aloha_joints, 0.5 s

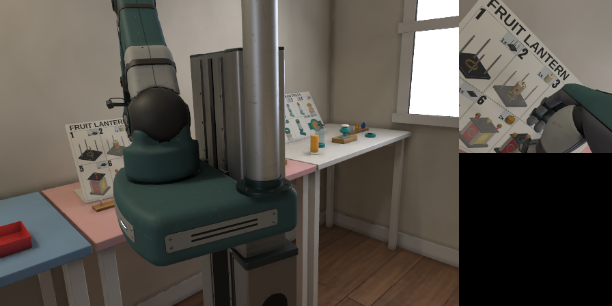R joints 96 38 90 16 -7, 8 -651 203, -7 1 -100, 0 -100 -1, 22, tips 15 28 124, 22 65 126, 4 65 125. Torso joints 691. Base. Camera 208 630 437, -40 -88 -24, -90 43 -4
[1.668, 0.661, 1.567, 0.271, -0.120, 0.23, 0.015, 0.028, 0.124, 0.022, 0.065, 0.126, 0.004, 0.065, 0.125, 0.691, 0.000, 0.000, 0.000]

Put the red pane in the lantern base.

[1.669, 0.661, 1.567, 0.271, -0.120, 0.23, 0.015, 0.028, 0.124, 0.022, 0.065, 0.126, 0.004, 0.065, 0.125, 0.691, -0.070, -0.001, 0.023]
